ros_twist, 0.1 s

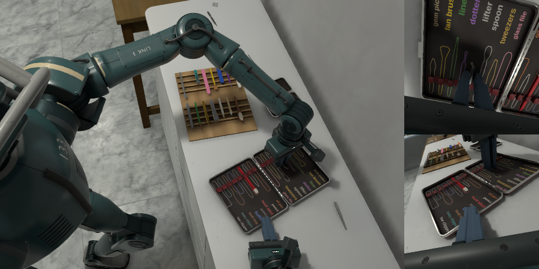R 536 100 818, -19 90 -39, 98 21 1, 0. L 566 289 808, 2 -1 -100, -76 -65 -1, 9. Base. Camera 422 -244 1747, -8 52 -85, 99 16 1

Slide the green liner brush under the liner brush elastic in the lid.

right_twist: {linear: {x: 0.000, y: 0.000, z: 0.000}, angular: {x: 0.00, y: 0.00, z: 0.00}}
right_gripper: {position: 0.000}
left_twist: {linear: {x: 0.000, y: 0.000, z: 0.000}, angular: {x: 0.00, y: 0.00, z: 0.00}}
left_gripper: {position: 0.019}
cmd_vel: {linear: {x: 0.000, y: 0.000}, angular: {z: 0.00}}
